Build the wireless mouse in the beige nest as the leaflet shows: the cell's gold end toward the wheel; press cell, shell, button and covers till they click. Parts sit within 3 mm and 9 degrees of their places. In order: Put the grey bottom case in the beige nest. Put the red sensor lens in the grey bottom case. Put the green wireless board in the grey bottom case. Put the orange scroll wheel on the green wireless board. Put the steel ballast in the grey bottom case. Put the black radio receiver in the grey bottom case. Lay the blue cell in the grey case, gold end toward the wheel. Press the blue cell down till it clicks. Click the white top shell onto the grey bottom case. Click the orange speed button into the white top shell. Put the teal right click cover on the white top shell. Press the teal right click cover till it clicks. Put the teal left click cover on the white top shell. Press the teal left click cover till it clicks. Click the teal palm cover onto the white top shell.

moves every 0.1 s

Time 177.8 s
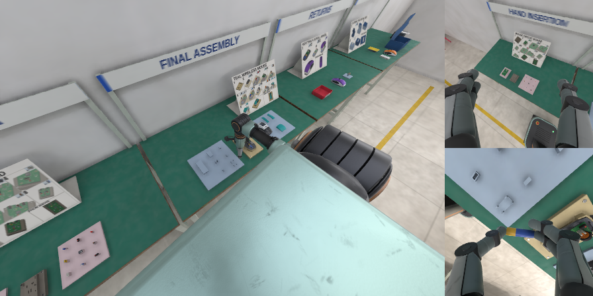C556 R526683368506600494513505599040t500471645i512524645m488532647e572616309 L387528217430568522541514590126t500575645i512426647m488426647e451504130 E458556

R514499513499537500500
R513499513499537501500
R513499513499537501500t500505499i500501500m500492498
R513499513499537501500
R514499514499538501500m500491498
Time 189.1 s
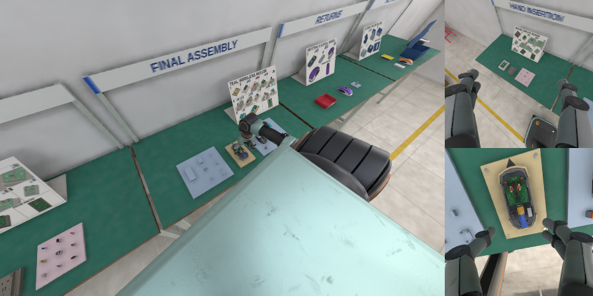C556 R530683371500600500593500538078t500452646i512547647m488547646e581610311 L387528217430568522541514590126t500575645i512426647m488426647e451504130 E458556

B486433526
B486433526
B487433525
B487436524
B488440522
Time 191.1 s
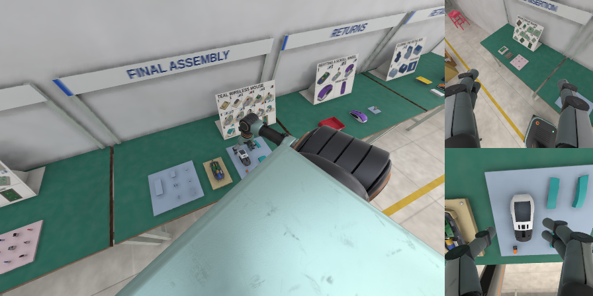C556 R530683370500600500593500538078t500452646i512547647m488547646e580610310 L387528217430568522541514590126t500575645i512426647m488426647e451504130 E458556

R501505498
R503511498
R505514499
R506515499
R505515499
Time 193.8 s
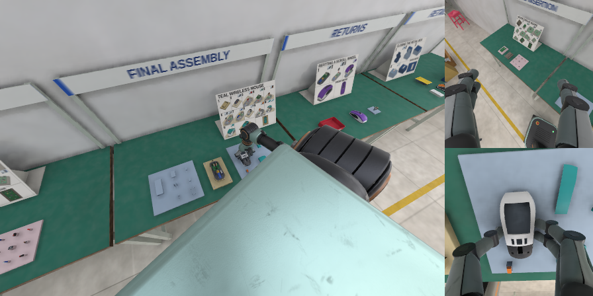C556 R533698370500600500592500539046t500468645i512532647m488531646e575615307 L387528217430568522541514590126t500575645i512426647m488426647e451504130 E458556

R500490499
R500481500
R500474500
R499469499500496500500
R494470495500485500500
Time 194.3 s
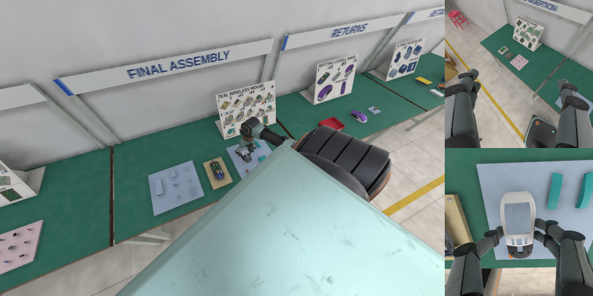C556 R533686369500600500590500543046t500468645i512532647m488531646e581611309 L387528217430568522541514590126t500575645i512426647m488426647e451504130 E458556

R488472492500474500500
R484481490500466500500
R482489489500462500500
R481495489500461500500
R482498489500461500500
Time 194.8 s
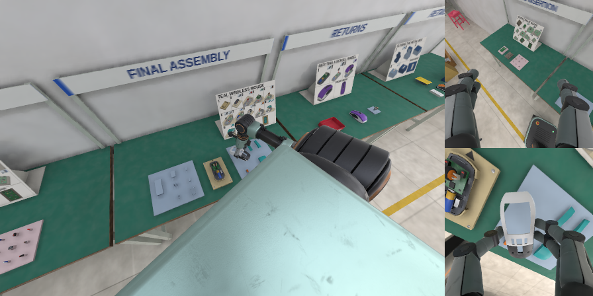C556 R524679364500600501545500589046t500468645i512532647m488531646e580612308 L387528217430568522541514590126t500575645i512426647m488426647e451504130 E458556

R482499489499461500500
R482499489499461500500
R483499489500462500500
R483499489500462500500
R482499488500460500500
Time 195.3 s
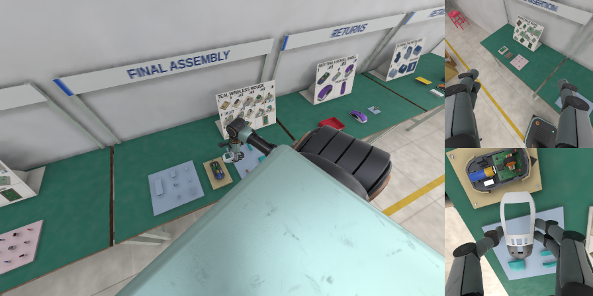C556 R514679359500600500475500597046t500468645i512532647m488531646e571619303 L387528217430568522541514590126t500575645i512426647m488426647e451504130 E458556

R483499489500461500500
R483500489500461501500
R482500489500461501500
R482499489500461500500
R482499489500461500500
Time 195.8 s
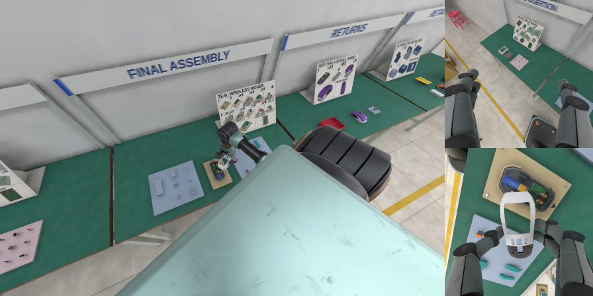C556 R505679353500600499417500556046t500468645i512532647m488531646e561624297 L387528217430568522541514590126t500575645i512426647m488426647e451504130 E458556

R483499489500461500500
R483499489500461500500
R483500489500461500500
R483502489500462500500
R484506489500463500500
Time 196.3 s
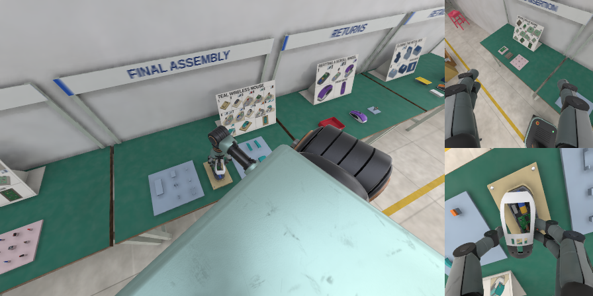C556 R495680347500600499401500487046t500469645i512532647m488531646e550628291 L387528217430568522541514590126t500575645i512426647m488426647e451504130 E458556

R486509491500468500500
R491511495500480500500
R497511498501492500500
R501507499
hold
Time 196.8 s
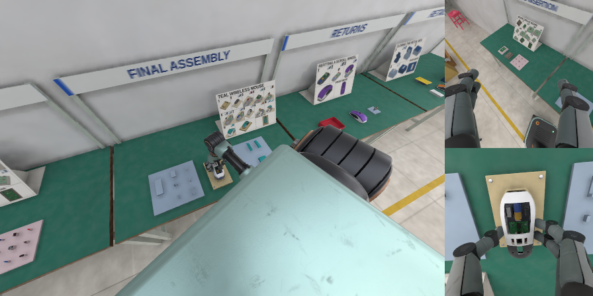C556 R492685345501600500407501463046t500469645i512532647m488531646e545629287 L387528217430568522541514590126t500575645i512426647m488426647e452504130 E458556

R501499500500500501500
R500499500
hold
hold
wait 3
R502500501
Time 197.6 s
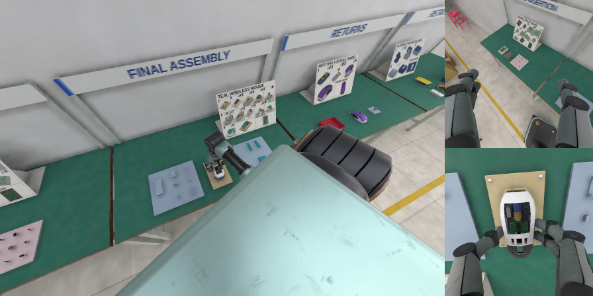C556 R492685345500600500407500463046t500469645i512532647m488531646e546629287 L387528217430568522541514590126t500575645i512426647m488426647e451504130 E458556

hold
R501499500
hold
hold
R501505499
R501511498500499500500
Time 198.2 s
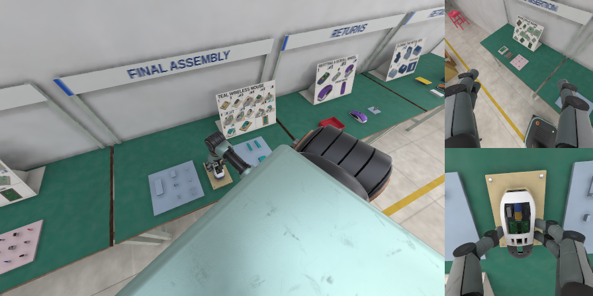C556 R492686345500600500407500463046t500469645i512532647m488531646e546629287 L387528217430568522541514590126t500575645i512426647m488426647e451504130 E458556

R501512499
R500511500
R500509500
R501508499
R501504499
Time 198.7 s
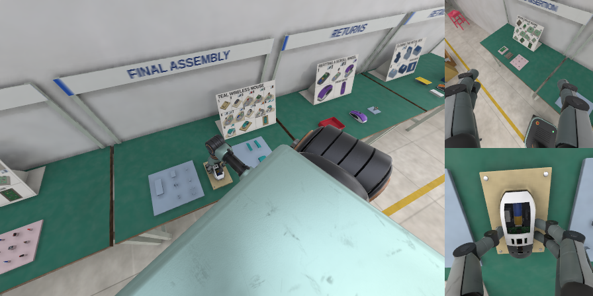C556 R492692345500600500407500462046t500469645i512532647m488531646e545629286 L387528217430568522541514590126t500575645i512426647m488426647e451504130 E458556

hold
hold
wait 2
R500503500
R500506500
hold
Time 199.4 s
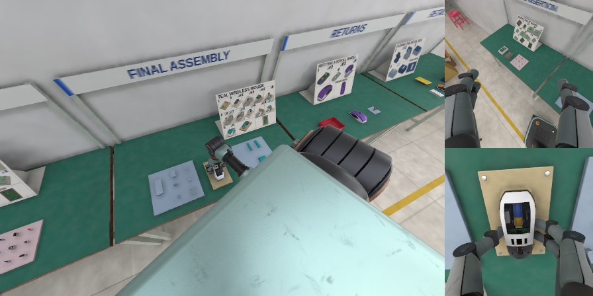C556 R492693345500600500407500462046t500468645i512532647m488531646e545629286 L387528217430568522541514590126t500575645i512426647m488426647e451504130 E458556

hold
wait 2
R501502499
R501500499t500510498i500491498m500492499
Rt500503500i500497500m500497500
Rt500499500i500501500m500501500
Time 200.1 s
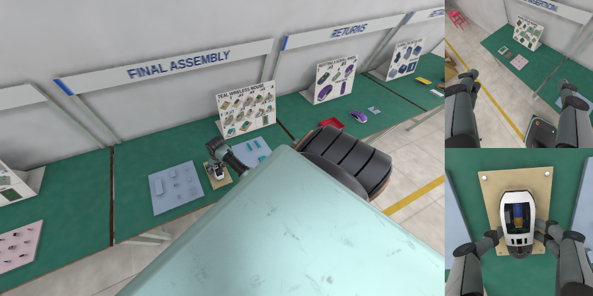C556 R492692345500600500407500462047t500468645i512532647m488531646e545629286 L387528217430568522541514590126t500575645i512426647m488426647e451504130 E458556

Rt500498500i500502500m500502500
R501500500t500497500i500503500m500503500
Rt500496500i500504500m500504500
Rt500488500i500511500m500511500
Rt500490500i500509500
hold
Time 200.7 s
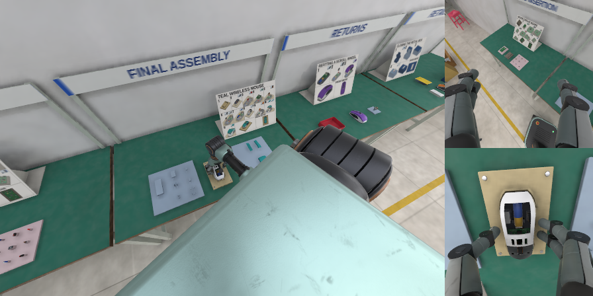C556 R492693345500600500407500462067t500457646i512542647m488541647e545629286 L387528217430568522541514590126t500575645i512426647m488426647e451504130 E458556

hold
hold
hold
R500490499
R501480499500501500500t500504500i500496500m500496500
R505473500499508501500t500512500i500488500m500488500
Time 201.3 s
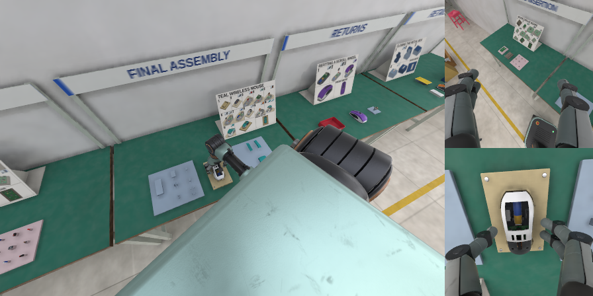C556 R492689345500600500407500463071t500455645i512543647m488543646e546629286 L387528217430568522541514590126t500575645i512426647m488426647e451504130 E458556

R511471500498516502500t500512500m500488500
R517479501497526503500t500512500i500488500m500488500
R522488501495535504500t500512500i500488500m500488500
R525495501495539505500t500512500i500488500m500488500
R525498500495540506500t500512500i500488500m500488500
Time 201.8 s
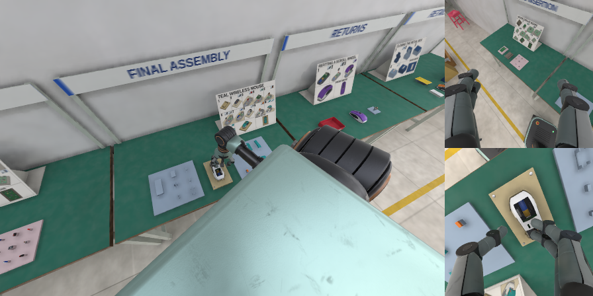C556 R501679345493600496401493512035t500474646i512526647m488526647e562625292 L387528217430568522541514590126t500575645i512426647m488426647e451504130 E458556

R524500500495540506500t500508498i500493499m500494499
R524500500496540506500t500503500i500497500m500498500
R524499499497540506500t500507497i500494498m500495498
R524499499498539506500t500516494i500487496m500487496
R524500499499540507500t500502500i500498500m500498500
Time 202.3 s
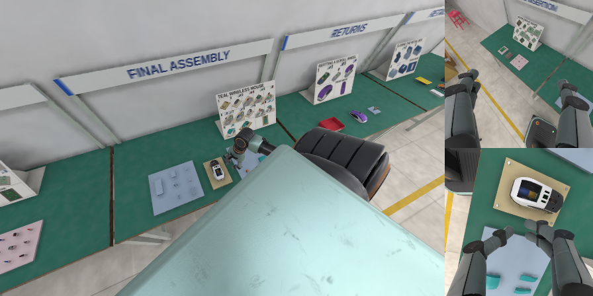C556 R513679345480598500436486576012t500486643i512515645m488516645e587612297 L387528217430568522541514590126t500575645i512426647m488426647e451504130 E458556

R523500499500540507500t500507498i500494498m500494498
R523500499502540507500t500490504i500506502m500505502
R523500499503540507500t500493503m500504502
R523500498503540507500
R522501499504540506500
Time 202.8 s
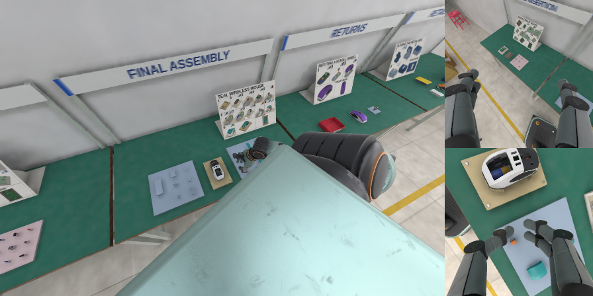C556 R525679345475594521505479598017t500483645i512516646m488516646e604593298 L387528217430568522541514590126t500575645i512426647m488426647e451504130 E458556

R521504499504539506500
R521509499504538506500
R517518499503531505500
R512525499502521503500
R505523499501511501500
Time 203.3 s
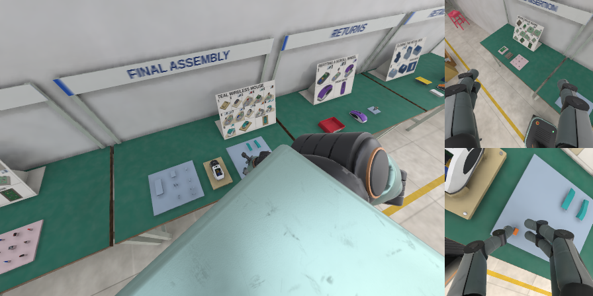C556 R534685346483591538558477578018t500482646i512517646m488517647e604598285 L387528217430568522541514590126t500575645i512426647m488426647e451504130 E458556

R501517500
R500509500
hold
hold
R500499500
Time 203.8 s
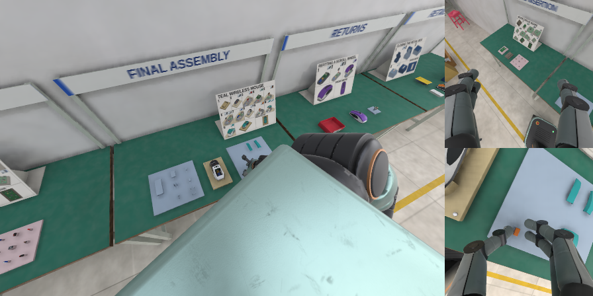C556 R535691346486591540563477575018t500482646i512517646m488517647e601602280 L387528217430568522541514590126t500575645i512426647m488426647e451504130 E458556

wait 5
R499500500
hold
hold
hold
R499505500500499501500
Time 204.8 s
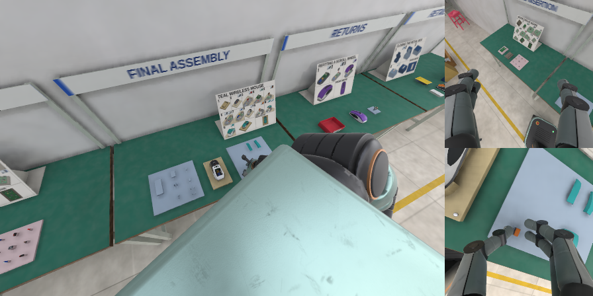C556 R535691346486591540562477575018t500482646i512517646m488517647e600603280 L387528217430568522541514590126t500575645i512426647m488426647e451504130 E458556

R499511500500497501500
R500512500
R500509500
R499505500
hold
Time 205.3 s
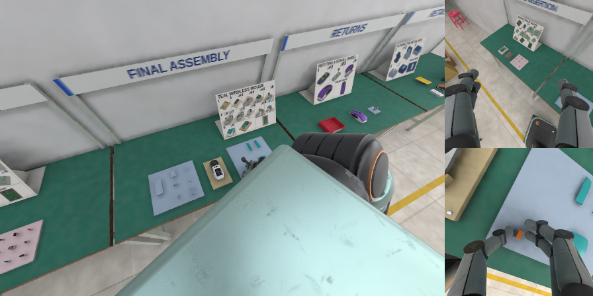C556 R535696346484591539561478576018t500482646i512517646m488517647e598606278 L387528217430568522541514590126t500575645i512426647m488426647e451504130 E458556

hold
Rt500505500i500497501m500496500
Ri500496501m500495500
Rt500506500m500495500
Rt500506500i500494500m500495500
Rt500505500i500494500m500495500
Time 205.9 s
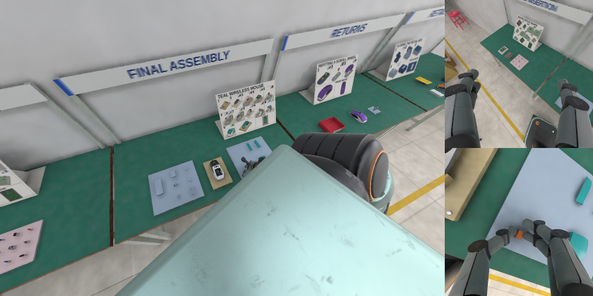C556 R535696346484590539561478576008t500488646i512513647m488513647e598606278 L387528217430568522541514590126t500575645i512426647m488426647e451504130 E458556

Rt500505500i500494500m500500499
Rt500505500i500494500
R500500500t500502499i500498499m500497499
Rt500504498i500497498m500493498
Rt500502498i500499498
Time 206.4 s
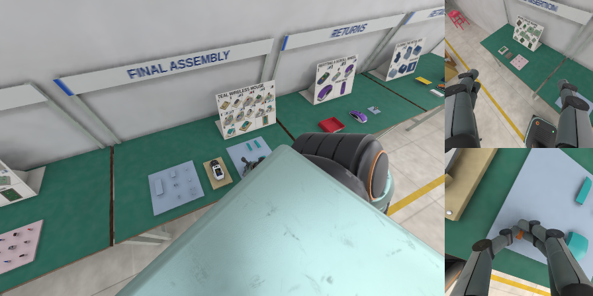C556 R535697346484591539561478576000t500492646i512506646m488513647e598606278 L387528217430568522541514590126t500575645i512426647m488426647e451504130 E458556

Rm500494499
hold
Rt500503499
hold
hold
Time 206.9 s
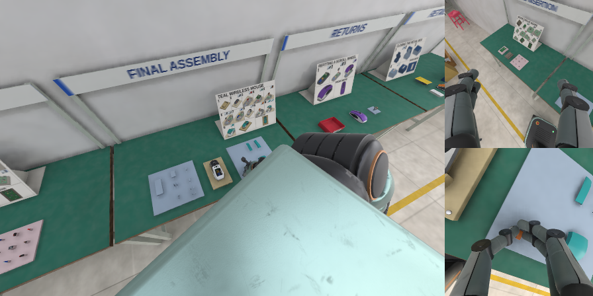C556 R535696346484590539561478576000t500492645i512506645m488512647e598606278 L387528217430568522541514590126t500575645i512426647m488426647e451504130 E458556

R500492500
R500483500
R499476500
R497472500
R490470501
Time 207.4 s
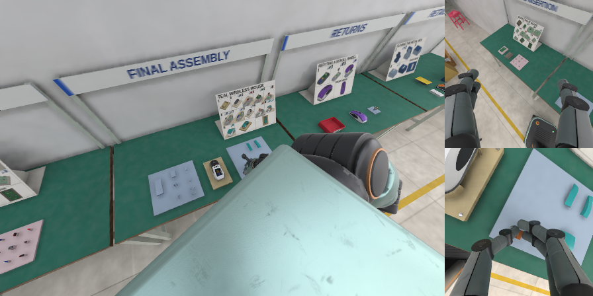C556 R534687346484590539561478576000t500492645i512506645m488512647e603599284 L387528217430568522541514590126t500575645i512426647m488426647e451504130 E458556

R480472501501500499500
R466482501
R455491501501500498500
R449497501502500498500
R448499500502500498500
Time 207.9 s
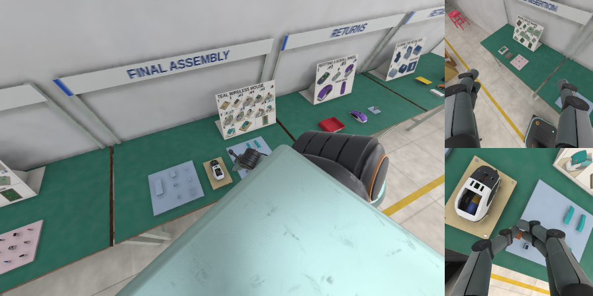C556 R516679347486590541560475576000t500492645i512506645m488512647e586615275 L387528217430568522541514590126t500575645i512426647m488426647e451504130 E458556

R448499500502500498500
R450499501502500498500
R457501501501500498500
R467504501
R480506501501500499500
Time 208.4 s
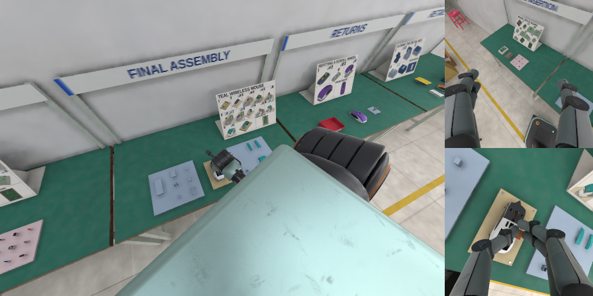C556 R492680347489590543559471575000t500492645i512506645m488512647e552628263 L387528217430568522541514590126t500575645i512426647m488426647e452504130 E458556

R491507500501500500500
R498505500
hold
hold
hold
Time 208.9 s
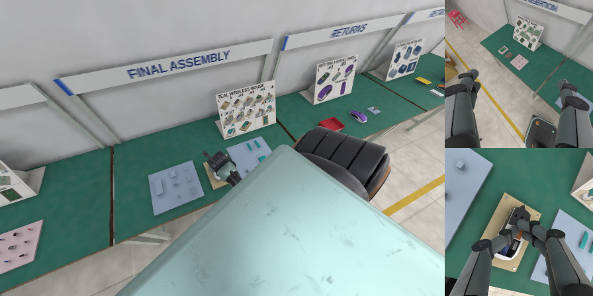C556 R489682347489589544559470575000t500492645i512506645m488512647e548628262 L387528217430568522541514590126t500575645i512426647m488426647e451504130 E458556

hold
hold
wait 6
R501503500499499500500
R502507501498499499500
R501507501
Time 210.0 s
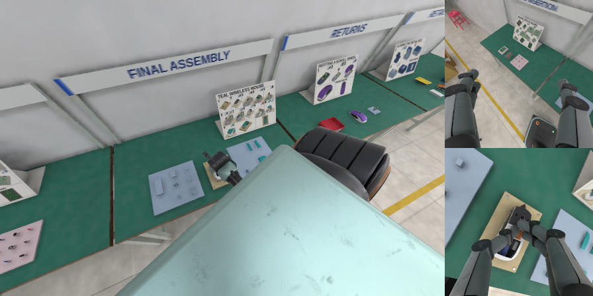C556 R490683347490590543558471576000t500492645i512506645m488512647e549628263 L387528217430568522541514590126t500575645i512426647m488426647e451504130 E458556

R500505500t500502499m500494497
R500503499
hold
hold
hold
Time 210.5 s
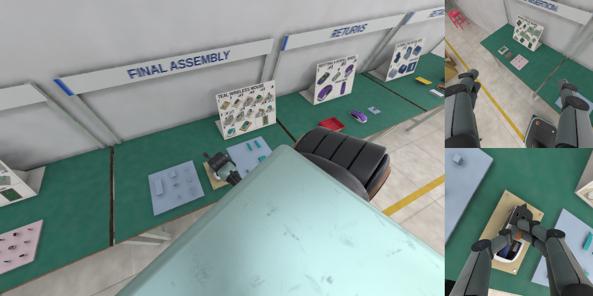C556 R490685347490590542558471576000t500492645i512506645m488511647e548628263 L387528217430568522541514590126t500575645i512426647m488426647e451504130 E458556

R501500500t500502499m500498499
Rt500501500m500500501
Rt500498500i500502500m500501500
Rt500497500i500503500m500502500
Rt500495500i500505500m500503499
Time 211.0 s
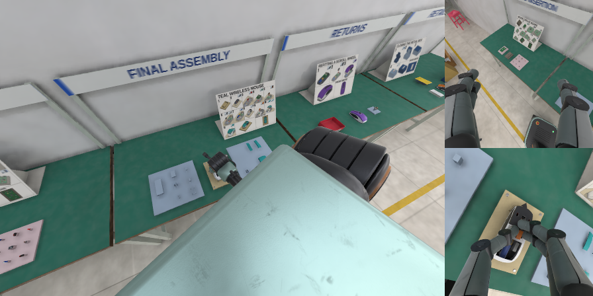C556 R490685347490590542558471576002t500491645i512507645m488513647e548628263 L387528217430568522541514590126t500575645i512426647m488426647e451504130 E458556

Rt500491500i500507500m500506499
Rt500490501i500507501m500504500
Rt500490501m500501500
Rt500490502i500503501
Rt500491502i500502501m500499500
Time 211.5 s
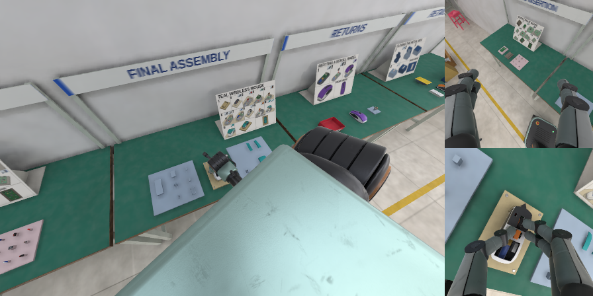C556 R490684348490590543558471576013t500486644i512514646m488516647e548629263 L387528217430568522541514590126t500575645i512426647m488426647e451504130 E458556

Rt500491503
hold
Rt500491503
Rt500491503
Rt500491503
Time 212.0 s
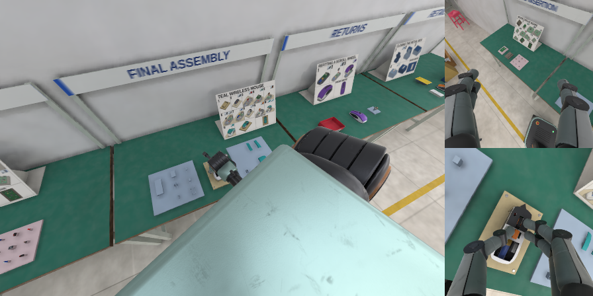C556 R490684348490590543558471576014t500484644i512515647m488516647e548629263 L387528217430568522541514590126t500575645i512426647m488426647e451504130 E458556

R501501498
R500497498t500490503
R499493496
R494493492500499500500
R491496489t500500501
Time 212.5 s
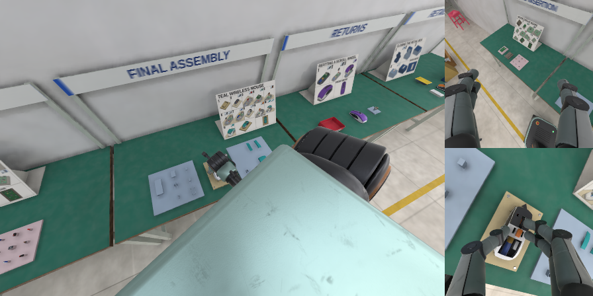C556 R489682346489590542558471576023t500475647i512515647m488516647e547628261 L387528217430568522541514590126t500575645i512426647m488426647e451504130 E458556

R492502491t500506499
R495506495t500507498
R499507499t500506498
R500506501t500503499
R501506501
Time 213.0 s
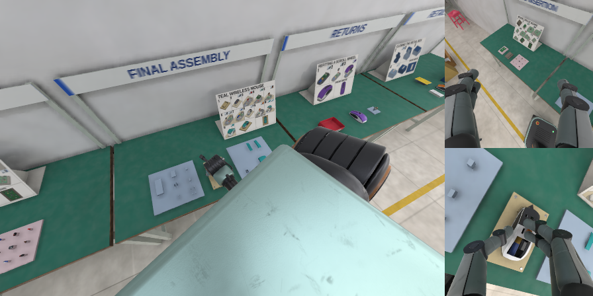C556 R486684344490590543557470576016t500482645i512515647m488516646e543628258 L387528217430568522541513590126t500575645i512426647m488426647e451504131 E458556

hold
hold
hold
R501505500
Rm500500502
R501504500
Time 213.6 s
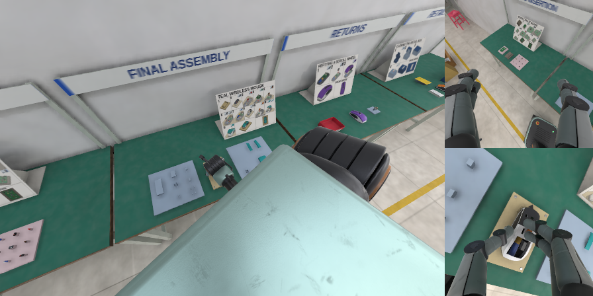C556 R486684344490590543557470576016t500483645i512515647m488516646e543628258 L387528217430568522541513590126t500575645i512426647m488426647e451504131 E458556

R501497500
R501490500
R501486502
R501487501m500499499
R500492500
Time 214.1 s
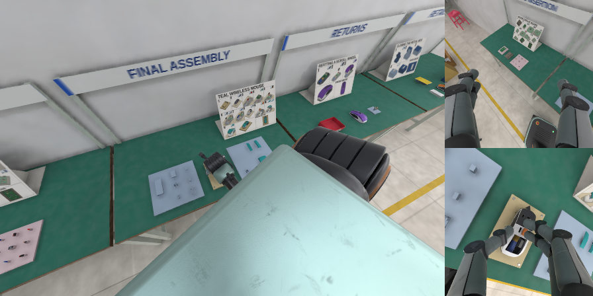C556 R486679344489590543557471576016t500483645i512515647m488516647e543628257 L387528217430568522541514590126t500575645i512426647m488426647e451504130 E458556

Rm500500499
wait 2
Ri500501500
Rt500492503i500509503m500508503
Rt500474506i500527505m500527505
Rt500456504i500546503m500544503
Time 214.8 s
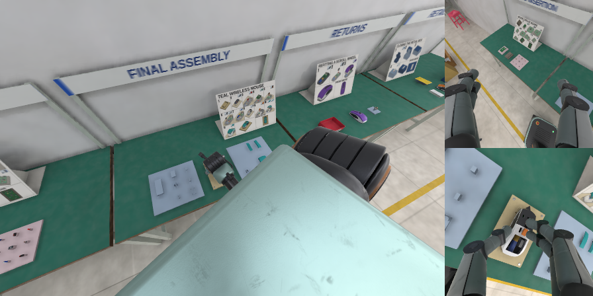C556 R486679344489590542557471576032t500475649i512524649m488524649e543628257 L387528217430568522541514590126t500575645i512426647m488426647e451504130 E458556

Rt500452497i500548497m500546498
Rt500465495i500536495m500536495
Rt500480494i500519495
hold
hold
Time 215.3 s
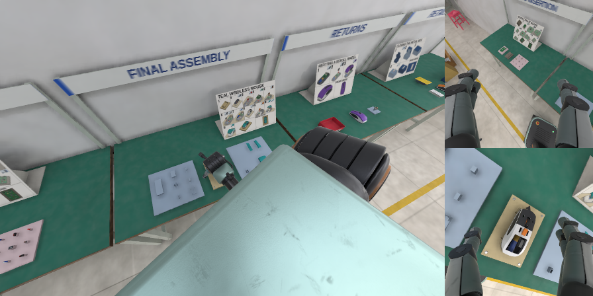C556 R486679344489590542557471576126t500426646i512573647m488573647e543628258 L387528217430568522541514590126t500575645i512426647m488426647e451504130 E458556

R507500506498502500500t500504500i500497500m500497500
R515500513496504500500t500513500i500488500m500489500
R524500521495506501500t500513500i500488500
R531501527493508501500t500511499i500489499m500490499
R537501533492509500500t500507499i500490499m500490499
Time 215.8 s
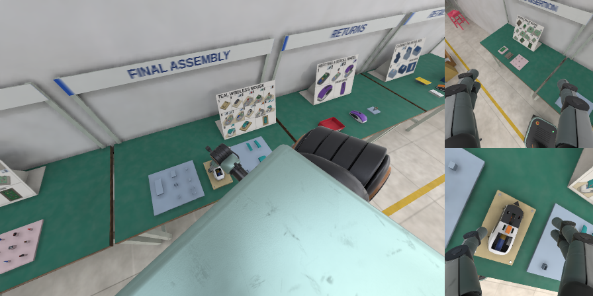C556 R495679352492593537564477573106t500438645i512561647m488562647e555629273 L387528217430568522541513590126t500575645i512426647m488426647e451504131 E458556

R539501534491510500500t500505500i500489500m500490500
R540501535491510500500t500505500i500488500m500489500
R541500536490511500500t500505500i500487498m500488500
R540499535490511500500t500507500i500488494m500489497
R540500534491511500500t500508500i500487488m500489491
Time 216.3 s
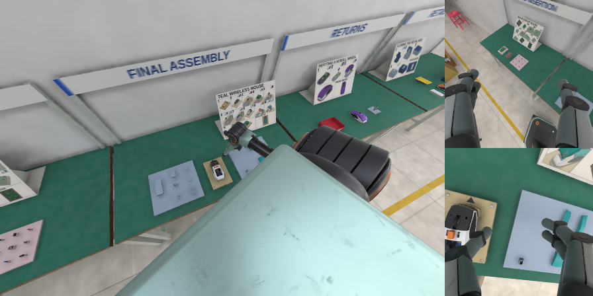C556 R516680369498598521577488562081t500446645i512543644m488545646e574618301 L387528217430568522541514590126t500575645i512426647m488426647e451504130 E458556

R541500536491511500500t500509500i500487486m500488486
R540501535491510500500t500509497i500489490m500488487
R540502535491510500500t500509493i500490495m500489492
R537505532492510500500t500509489i500492498m500490496
R530514526494508500500t500512487
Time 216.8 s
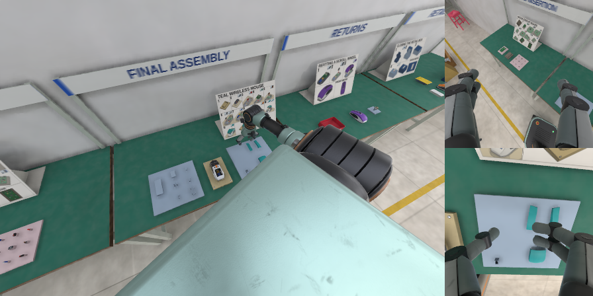C556 R538681388500600504588498547049t500461639i512526631m488528631e577607318 L387528217430568522541514590126t500575645i512426647m488426647e451504130 E458556

R520523517496505500500t500511490
R510528508498503500500t500509495i500499500
R504527502t500506498m500499500
R501521499t500505500
R500514498
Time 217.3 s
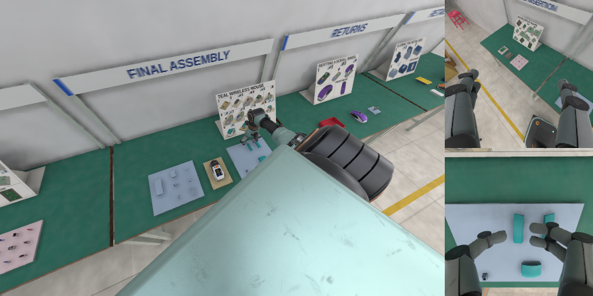C556 R543694393500600500590500543032t500474629i512523631m488523630e568610322 L387528217430568522541514590126t500575645i512426647m488426647e451504130 E458556

R500507498
hold
hold
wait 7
R500498499
hold
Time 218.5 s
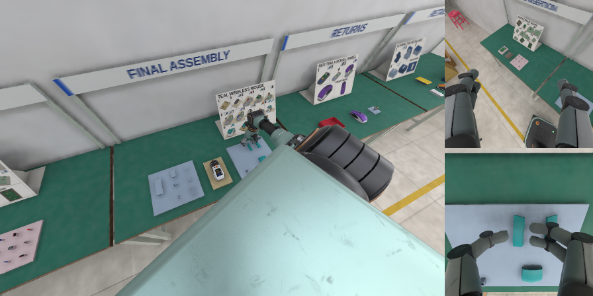C556 R543696392500600500590500543030t500476630i512523631m488523630e567610321 L387528217430568522541514590126t500575645i512426647m488426647e451504130 E458556

R500499499
hold
R500500499
R500504499
R500508499499500500500
R500510500
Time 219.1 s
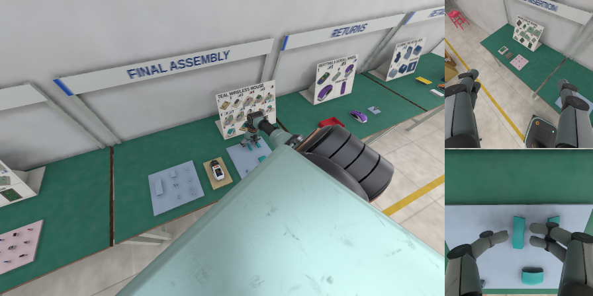C556 R543699392500600499590500543030t500476630i512523631m488523630e565611322 L387528217430568522541514590126t500575645i512426647m488426647e451504130 E458556

R500511500
R500510499
R501506498
R500503499
hold
